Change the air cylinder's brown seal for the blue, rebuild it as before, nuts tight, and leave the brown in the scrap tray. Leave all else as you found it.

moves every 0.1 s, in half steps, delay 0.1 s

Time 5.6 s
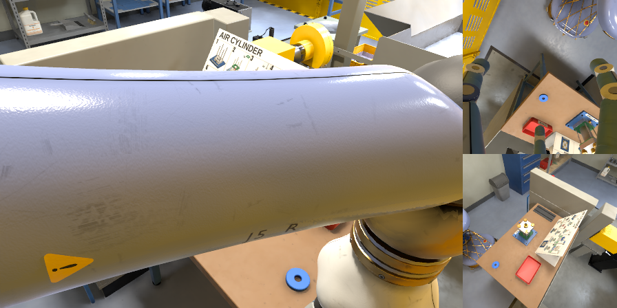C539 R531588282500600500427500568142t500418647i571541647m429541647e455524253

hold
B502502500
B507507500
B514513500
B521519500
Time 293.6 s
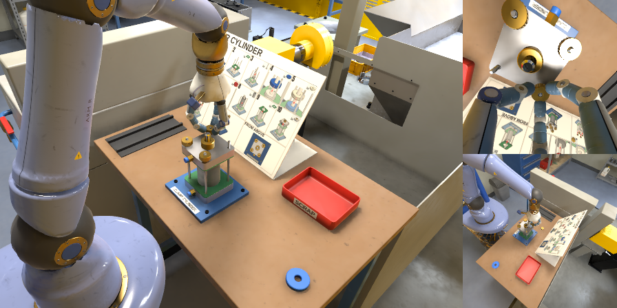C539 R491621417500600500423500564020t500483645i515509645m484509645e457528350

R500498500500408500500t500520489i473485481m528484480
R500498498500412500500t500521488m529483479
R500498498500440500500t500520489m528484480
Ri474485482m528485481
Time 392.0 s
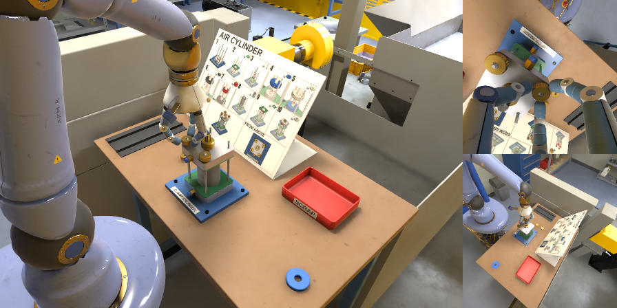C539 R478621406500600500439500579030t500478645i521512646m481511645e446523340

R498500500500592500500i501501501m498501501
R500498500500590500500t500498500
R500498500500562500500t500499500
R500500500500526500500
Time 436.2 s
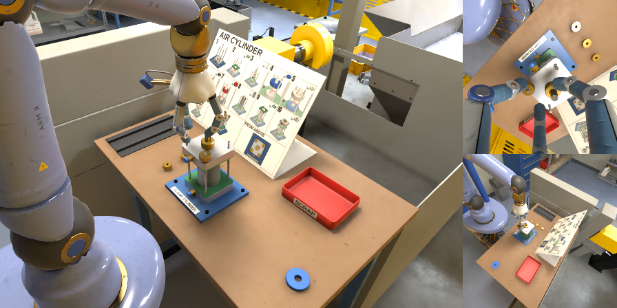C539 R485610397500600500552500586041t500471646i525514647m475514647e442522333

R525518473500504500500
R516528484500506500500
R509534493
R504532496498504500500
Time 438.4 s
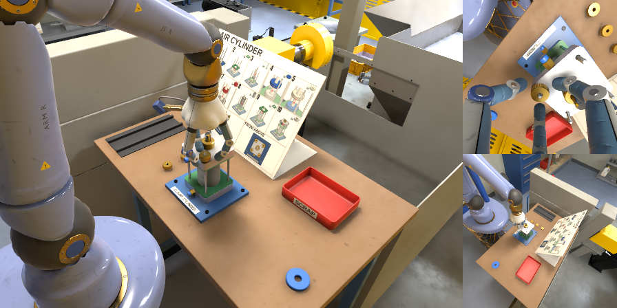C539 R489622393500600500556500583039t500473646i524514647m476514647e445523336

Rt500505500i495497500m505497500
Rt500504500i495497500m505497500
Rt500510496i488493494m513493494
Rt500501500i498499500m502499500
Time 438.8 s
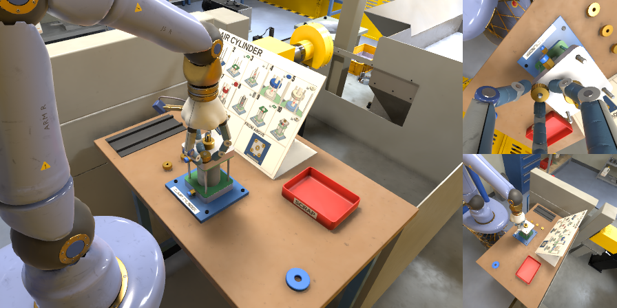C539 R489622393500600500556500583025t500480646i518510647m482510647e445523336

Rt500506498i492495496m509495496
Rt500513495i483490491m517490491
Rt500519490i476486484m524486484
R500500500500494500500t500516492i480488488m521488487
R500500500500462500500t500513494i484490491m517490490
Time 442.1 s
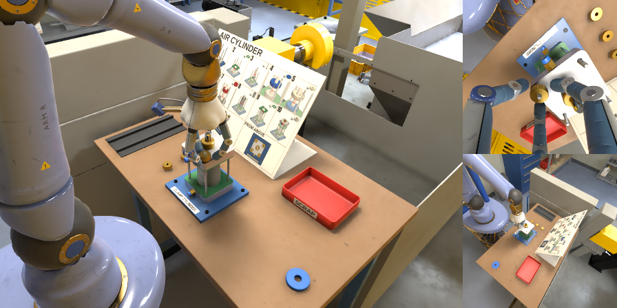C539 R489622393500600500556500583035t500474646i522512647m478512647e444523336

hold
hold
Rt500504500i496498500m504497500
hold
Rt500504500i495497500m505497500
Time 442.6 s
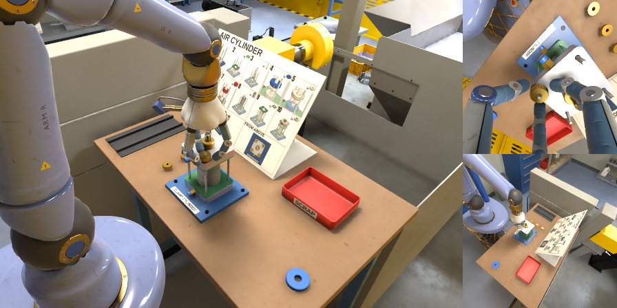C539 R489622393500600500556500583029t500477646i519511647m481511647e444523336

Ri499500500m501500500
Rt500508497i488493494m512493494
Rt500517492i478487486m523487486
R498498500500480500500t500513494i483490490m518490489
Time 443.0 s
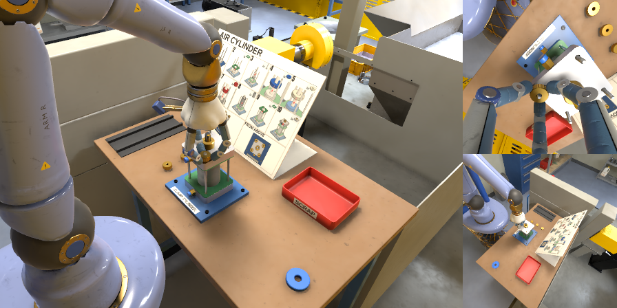C539 R489622393500600500556500583021t500481645i515509645m484509646e445523336

R498498500500442500500t500513494m518490489
R498498500500416500500t500514493i482488489m521489488
R500498500500406500500t500517491i480487486m523488485
R500498500500406500500t500519490i477485484m526487483
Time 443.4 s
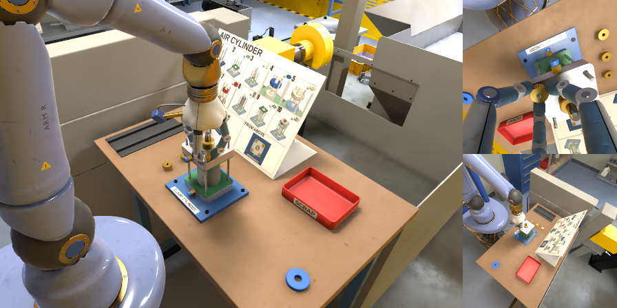C539 R489622393500600500504500600020t500481645i515509645m484508646e445523336

R500496500500410500500i476485483m526486482
R500496502500432500500t500520489i476484483m527486482
R500498502500468500500
Rt500518491i478486486m523488485
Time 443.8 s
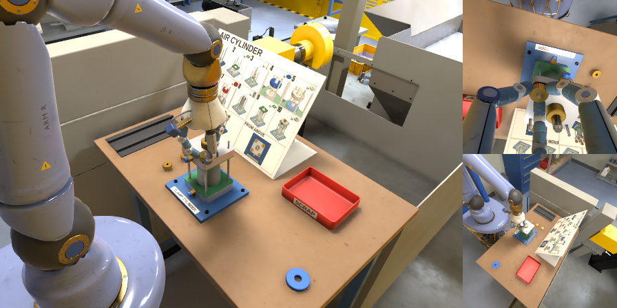C539 R489622393500600500456500590020t500481645i515509645m485508645e445523336

Rt500516492i481488488m520490488
R500496500500500500500t500515493i482489489m519490489
Rt500517491i479487486m521489486
Rt500516492i481488488m520490488
Rt500513493i484489490m517491490
hold
R500496500
Rt500515493i482489489m518491489
Rt500516492i481488488m520490488
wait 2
Rt500508497i490494495m511494495
Rt500500501i499500500m500499500
R500496500t500499500i501500500m499500500
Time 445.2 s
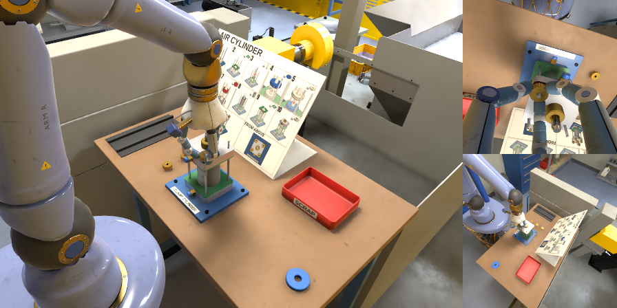C539 R489622393500600500456500590021t500480646i516509646m484508646e445523336

R500496500t500499499i501501499m499501499
Rt500498499i501501499m499501499
Rt500498500i502501500m498502500
Rt500498500i502501500
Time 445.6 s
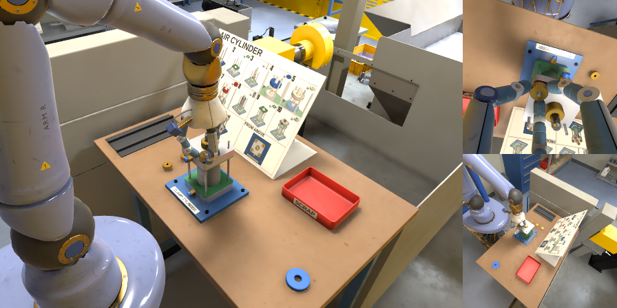C539 R489621393500600500456500590027t500477646i518510646m482510646e444523336

Rt500499500i503502500m496502500
R500500500500520500500i503502500m496502500
R500500500500558500500t500499501i503502501
R500500498500584500500m498502501
R500500498500592500500t500499501
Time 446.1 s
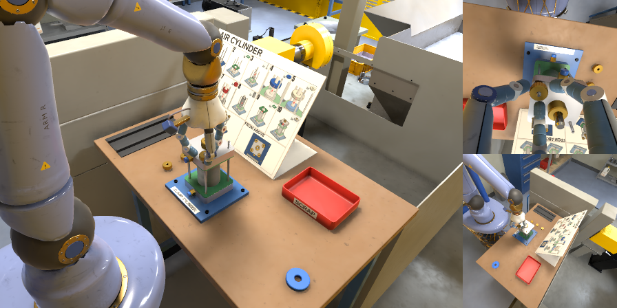C539 R489622393500600500484500599034t500475646i522512646m478512646e444523336

R500500500500592500500t500499500
R500500502500592500500
R500500502500570500500
R500500500500532500500
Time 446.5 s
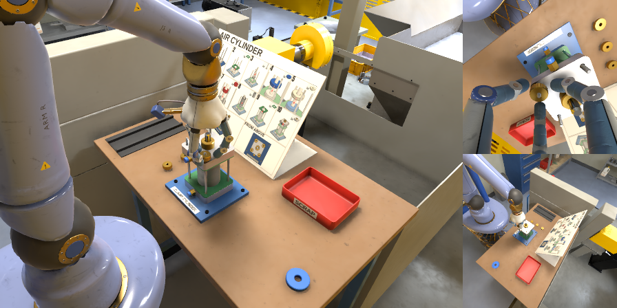C539 R489622393500600500550500587036t500474646i522513646m478513647e445523336

hold
hold
hold
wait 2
R500502500
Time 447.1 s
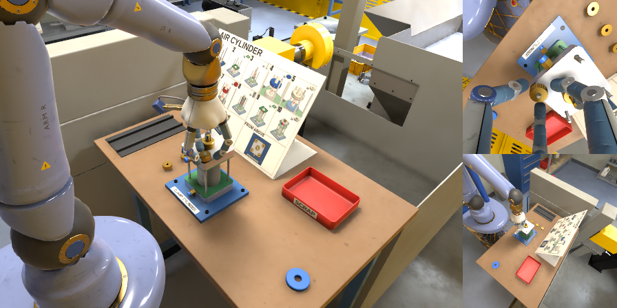C539 R489622393500600500556500583036t500474646i522513646m478513647e445523336

hold
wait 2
Rt500504500i496498500m504497500
hold
Rt500504500i496498500m505497500
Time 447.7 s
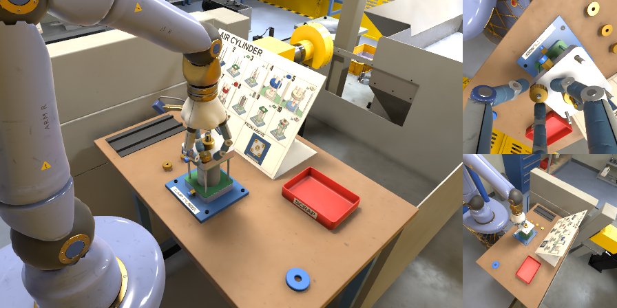C539 R489622393500600500556500583032t500476646i521512646m479512647e445523336

Rt500501500i499500500m501499500
Rt500510496i488493494m513493494
Rt500519491i476486486m524486485
Rt500515493i483490490m520489488
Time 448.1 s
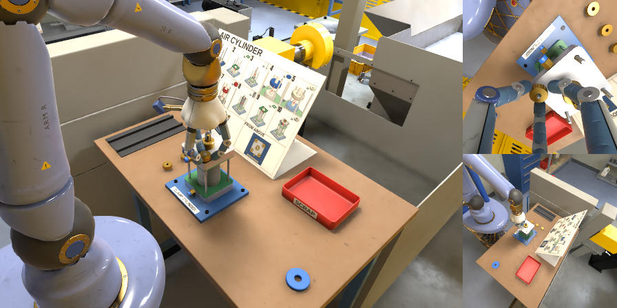C539 R489622393500600500556500583022t500480646i515509645m483510646e445523336

Rt500515493i483490490m520488488
R500498500500480500500t500517492i481490488m522486486
R500498500500442500500t500517491i480489487m523486485
R500498500500416500500i481489489m522487486
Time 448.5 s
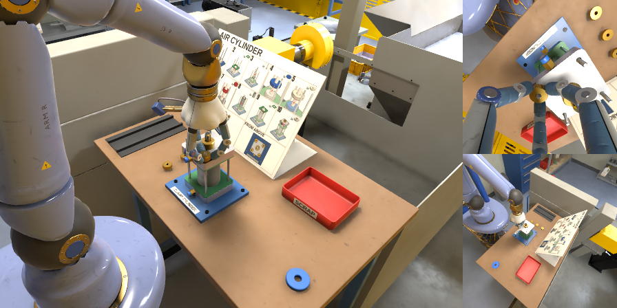C539 R489622393500600500538500592020t500481645i514509644m484509646e445523336

R500498500500408500500i481488488m523486485
R500498500500406500500t500519490i479487486m525485483
R500498500500410500500t500521488i477486483m527484480
R500498500500432500500t500522488i476485483m528483480
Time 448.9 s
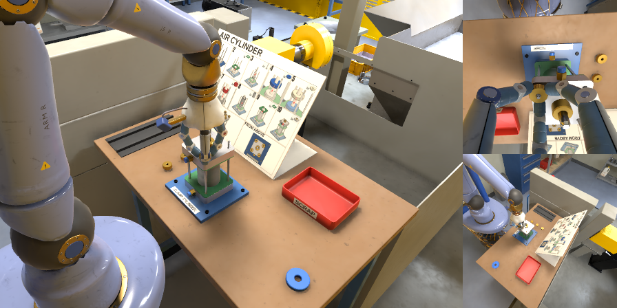C539 R489622393500600500470500595020t500481645i514508644m484509646e444523336

R502498502500468500500
R502498502500492500500i477486483
Rm526483481
hold
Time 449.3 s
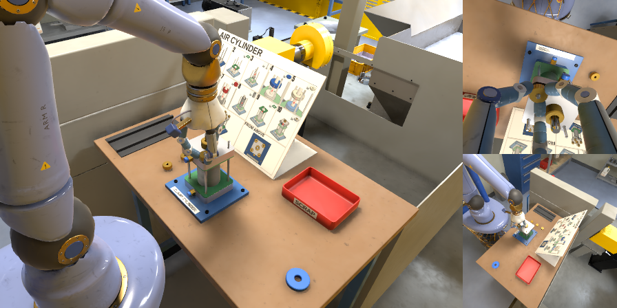C539 R489622393500600500456500590019t500481645i513508644m484509645e445523336

R500500500500500500500
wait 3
Rt500513493i486491491m517489490
Rt500502499i497498499m503498499
Rt500499500i501500500m499500500
Rt500499500i501501500m499501500
Rt500499500i501501500m499501500
Rt500498500i502501500m499501500
Rt500498500m498501500
hold
Rt500499500i503502500m498501500
Rt500499500i504502501m498501500
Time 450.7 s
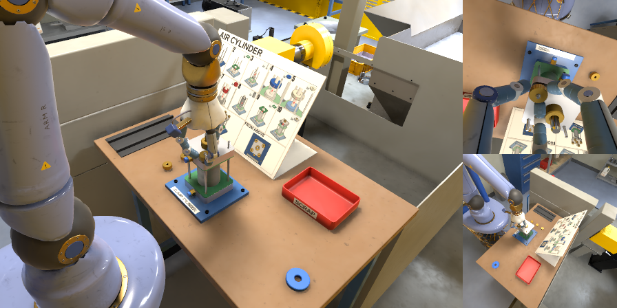C539 R489622393500600500456500590029t500476646i518510645m480511646e445523336

R500498500500514500500t500498500i504502501m498501500
R502498500500550500500i503502501
R502498500500580500500t500499501i502501501
R500498500500592500500
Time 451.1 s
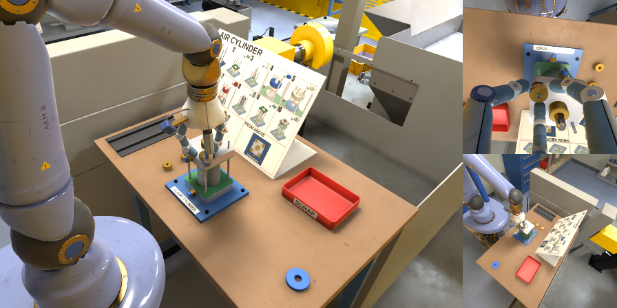C539 R489622393500600500489500599034t500474646i521513646m478512646e445523336

R500500500500594500500
R500500500500592500500
R500500500502576500500
R500500500502540500500
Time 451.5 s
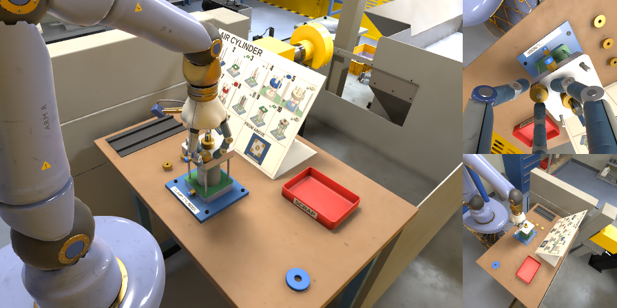C539 R489622393500600500552500585035t500474647i522513647m478512646e444523336

R500500500500510500500
hold
hold
Rt500505500i496498500m503498500
hold
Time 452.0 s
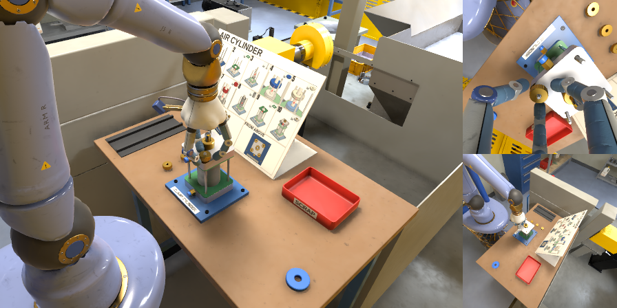C539 R489622393500600500556500583035t500475647i522513647m478512646e445523336

Rt500505500i496497500m504498501
Rt500501500i499499500m501499500
Rt500507497i492495496m507496496
Rt500514493i484491491m516491491
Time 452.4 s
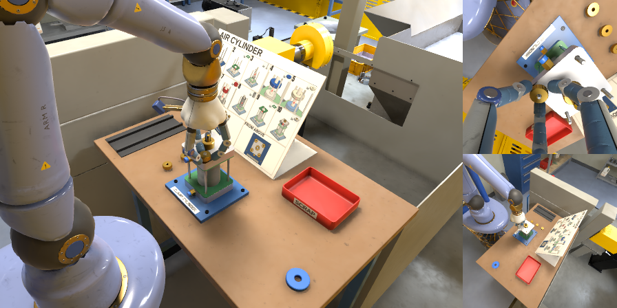C539 R489622393500600500556500583026t500479647i518510646m481511647e445523336

Rt500517491i481489488m520489488
R500498500t500515493i484491491m518490490
R500498500500486500500t500516492i483490490m519488489
R500498500500450500500t500517492i482489489m520487488
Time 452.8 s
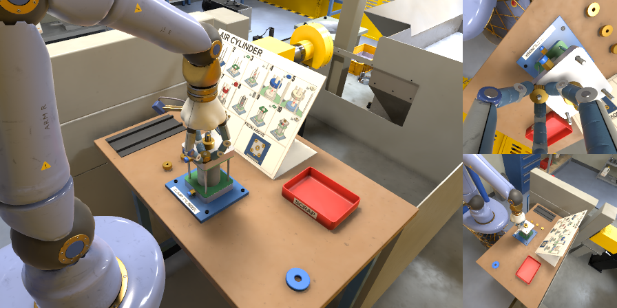C539 R489622393500600500555500584020t500482646i514508644m483510645e445523336

R500498500500420500500
R500498500500408500500t500520490i479488487m523486485
R502498500500406500500t500522488i477487484m525485483
R502496500500408500500t500523487i475486483m527483481
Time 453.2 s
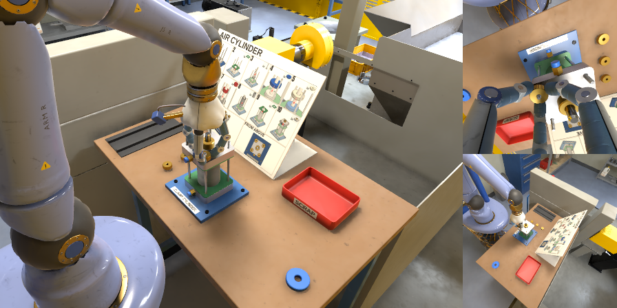C539 R489622393500600500498500600020t500481646i514508644m484510645e445523336

R502496502500426500500i476487483m525484482
R502496502500460500500t500522488i476487484m524484483
Ri477488484
hold
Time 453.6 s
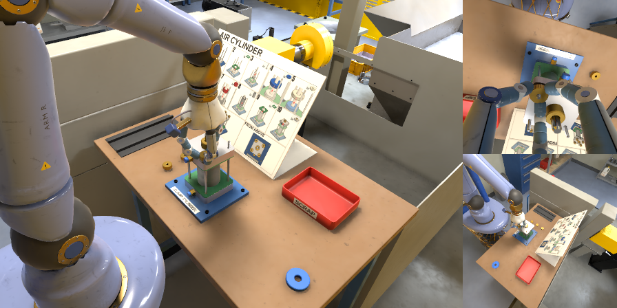C539 R489622393500600500456500590019t500481646i514507644m484510645e445523336

Ri477488485m523484484
R500500500500500500500
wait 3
Rt500515493i483491491m516488490
Rt500505498i495497498m505496498
Rt500499500i501500500m499500500
Rt500499500i501501500m499501500
Rt500499500i501501500m499501500
Rt500498500i501501500m498501500
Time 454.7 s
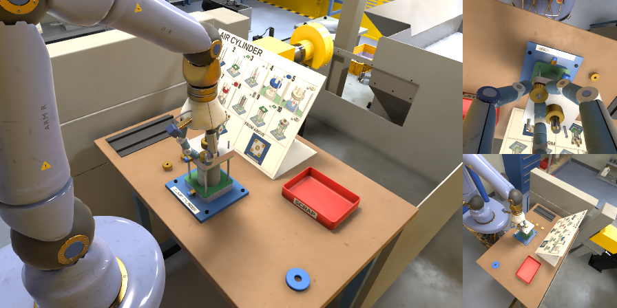C539 R489622393500600500456500590025t500478646i517509645m482511646e445523336

Rt500497499i502502499
hold
Rt500498500i503502500m499501500
Rt500498501i503502502m498501501
R500498500500510500500i503502502m498501501
R500498502502544500500m498501501
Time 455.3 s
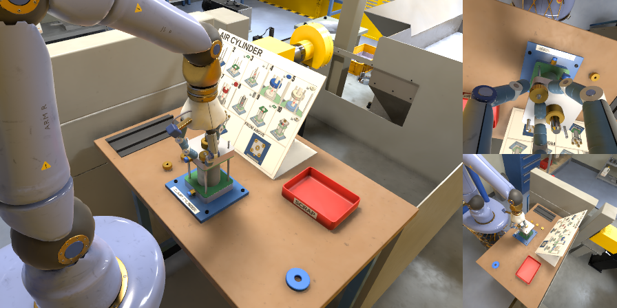C539 R489622393500600499456500590032t500475646i520511645m480512646e445523336

R500496502502576500500i502501500
R500496500500590500500i501501500
R500498500500594500500m499500500
R500500500500592500500
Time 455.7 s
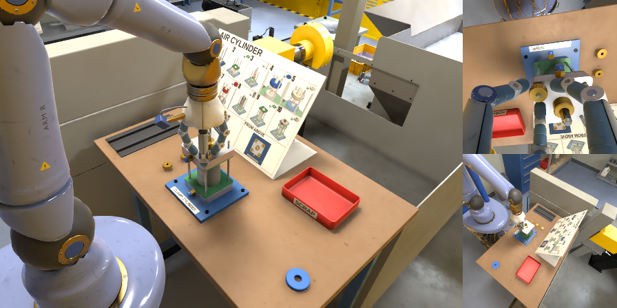C539 R489622393500600500512500599034t500475646i522513646m479513647e444523335

R500502500500580500500
R500502500500546500500
R500500500500516500500
hold
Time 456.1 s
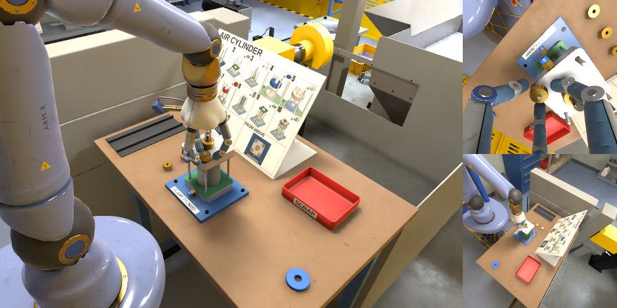C539 R489622393500600500556500583035t500475646i522513646m478513647e444523336

hold
Rt500503500i498499501m503498500
Rt500505500i497498501m504498500
Ri496498500m504498500
Rt500501499i498499499m502499499
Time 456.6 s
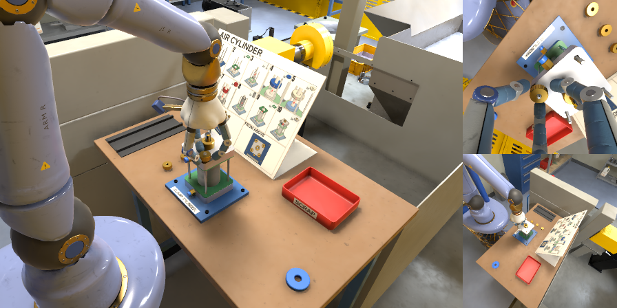C539 R489622393500600500557500582029t500478646i520512647m480511647e444523336

Rt500511496i486492493m514492493
Rt500519491i477486486m524486486
R500500500500490500500t500515493i483490490m520489489
R500498502500456500500t500517492i481489489m522487487
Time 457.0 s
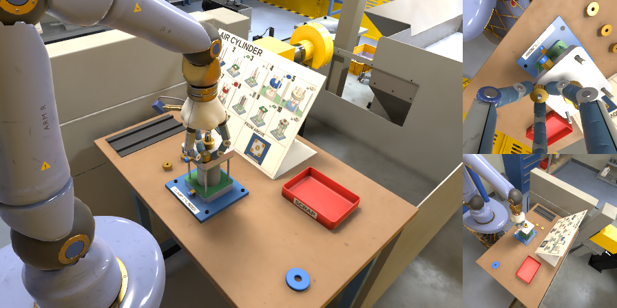C539 R489622393500600500556500583021t500481646i515509645m483510646e444523336

R500498502500424500500t500518491i479487487m524486485
R502498502500410500500t500520489i477486485m526486483
R502498502500406500500t500522488i476485483m528486481
R502498502500408500500t500524486i475484481m529485479
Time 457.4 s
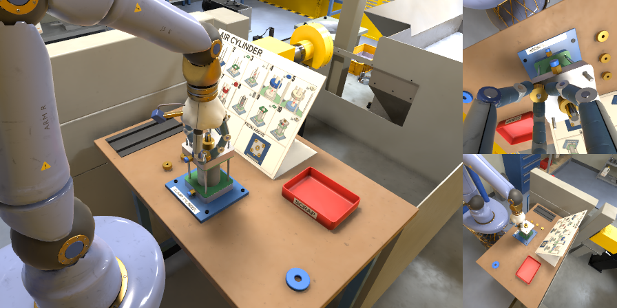C539 R489622393500600500503500600020t500481646i514509645m484508645e445523336

R500498502500418500500i474484481m529485480
R500498502500452500500t500523487i475484482m527485481
R500498502500484500500t500522488i476485483m526486482
hold
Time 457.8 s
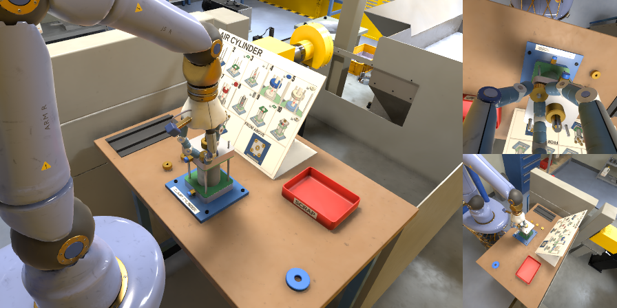C539 R489622393500600500457500590020t500481646i514509645m484508645e445523336

hold
R500500500500500500500t500521488i477485484m525486483
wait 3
Rt500518491i481488488m521489487
Rt500507497i492495496m508495496
Rt500499500i500500501m499500500
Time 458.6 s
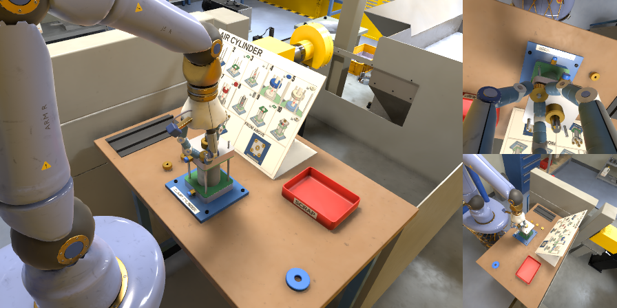C539 R489622393500600499456500590023t500479646i516509646m483509646e445523336

Rt500499500i501500500m499500500
Rt500499500i501501500m499501500
Rt500498499i502501499m499501499
Rt500498500m498501500
Rt500498500i502501500
R500500500500504500500i503502500m498502500
R500498500502536500500t500498500i503502501m497502500
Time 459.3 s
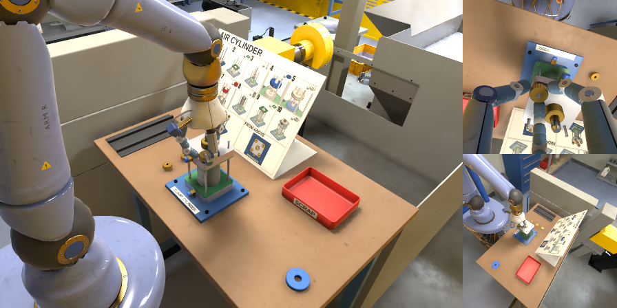C539 R489622393500600499457500590029t500476646i519511645m480511646e445523336

R500496502502570500500t500498501i503502502m498502501
R500498502500588500500m498501501
R500500500500594500500i502501501m499501501
R500500500500594500500
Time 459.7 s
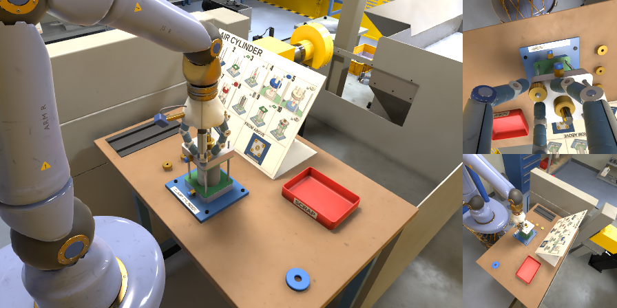C539 R489622393500600500518500598035t500474647i522513647m478512646e444523336

R500500500500586500500
R502500500500554500500
R500500500500520500500
hold
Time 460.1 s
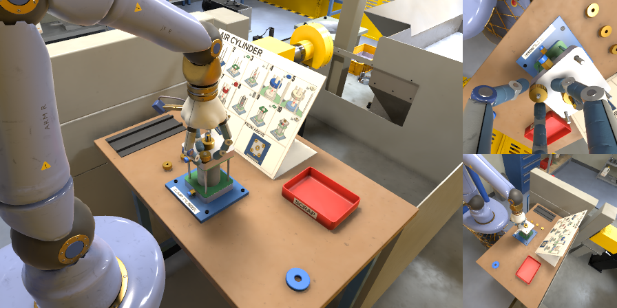C539 R489622393500600500557500582036t500474647i522513647m478513647e445523336

hold
Rt500502500i498498500m502499500
Rt500505500i495497500m504498500
Rt500505500
Rt500505500i496498500m504498500
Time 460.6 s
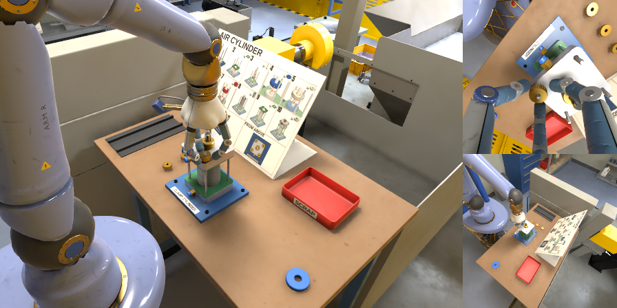C539 R489622393500600500556500583028t500478647i519511647m481511647e445523336

Rt500508497i489494495m511494495
Rt500516492i480489488m520488488
R500500500500496500500t500511495i488493493m514491492
R500498500500464500500t500509496i491495495m512492494
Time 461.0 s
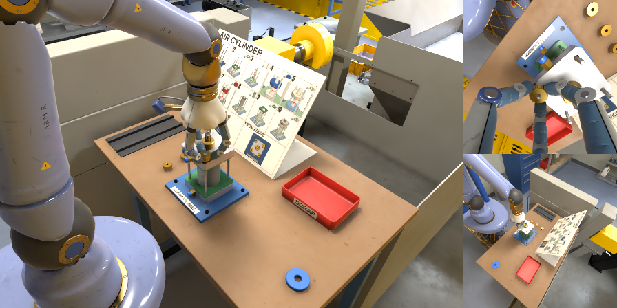C539 R489622393500600500555500583020t500481646i514508645m483511646e445523336

R500498500500430500500t500510495i489494494m513490493
R502498500500412500500t500513494i487492493m516490491
R502498500500406500500t500515492i485491491m519489489
R502498500500406500500t500517491i483489489m521488487
